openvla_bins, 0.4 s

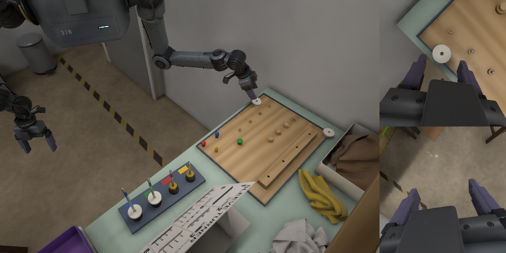R -608 89 982, 4 81 58, -100 7 -3, 94. L 309 -168 1163, 52 55 65, -19 82 -54, 60. Base. Camera 1632, -2 -64 -77

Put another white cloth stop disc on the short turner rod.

128 128 128 128 128 128 255 147 147 151 129 127 128 164 128 128 128
